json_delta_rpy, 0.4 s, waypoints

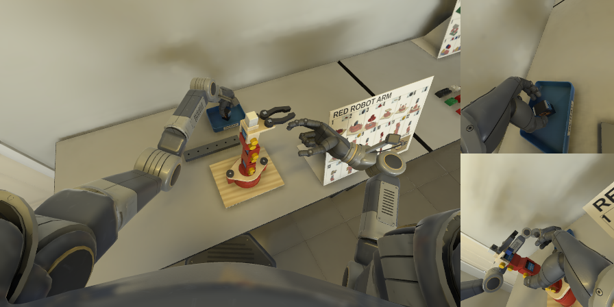R 403 -175 985, -20 98 1, 98 20 0, 74, tips 15 2 125, 23 91 126, 7 92 126, -10 40 66, -21 39 60. L 678 38 788, 1 -1 -100, -90 44 -1, 45, tips 15 -17 124, 23 -77 125, 6 -76 125, -10 -41 65, -21 -39 60. Base. Head 2 61. Camera 99 1 1440, 48 2 -88, 3 -100 0

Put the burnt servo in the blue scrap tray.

{"right": {"position": {"x": 0.1, "y": 0.0, "z": 0.0}, "grip": 0.78, "thumb": {"thumb_x": 0.0, "thumb_y": -0.2, "thumb_z": 0.4}, "index": {"index_x": -0.1, "index_y": -0.1, "index_z": 0.0}, "middle": {"middle_x": 0.0, "middle_y": 0.2, "middle_z": 0.0}, "little": {"little_x": 0.2, "little_y": -0.1, "little_z": 0.0}}, "left": {"position": {"x": -8.7, "y": -3.6, "z": 53.1}, "thumb": {"thumb_x": 0.1, "thumb_y": -0.1, "thumb_z": 0.0}, "index": {"index_x": -0.1, "index_y": 0.6, "index_z": 0.0}, "middle": {"middle_x": 0.0, "middle_y": -0.1, "middle_z": 0.0}, "ring": {"ring_x": 0.0, "ring_y": 0.2, "ring_z": 0.1}, "little": {"little_x": 0.2, "little_y": 0.0, "little_z": 0.1}}, "base": {"forward": 0.2, "left": 0.1, "turn_left": 0.0}}
